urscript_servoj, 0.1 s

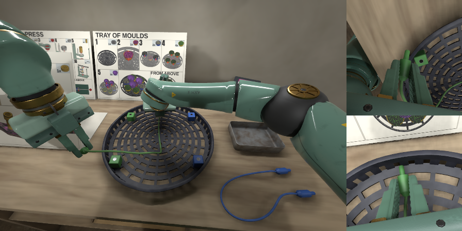R joints 111 -5 -102 70 -143 79 54, 677 97 20, 61 10 -79, 15 -99 -1, 16. L joints 108 63 -68 131 -115 127 86, 409 240 114, -6 -10 -99, 87 -50 0, 16. Torso joints 150. Base. Head 5 42. Camera 242 7 386, 74 6 -67, 9 -100 0
servoj([1.9373, -0.0833, -1.7728, 1.2160, -2.4964, 1.3730, 0.9468]) # right
rq_move(219) # right
servoj([1.8895, 1.1066, -1.1954, 2.2846, -2.0153, 2.2170, 1.4944]) # left
rq_move(219) # left
set_torso([0.150])
set_base([0.000, 0.000, 0.0000])
set_head([0.0863, 0.7319])

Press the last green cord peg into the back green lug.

rq_move(255) # right
rq_move(254) # left
set_base([0.000, 0.000, -0.0001])
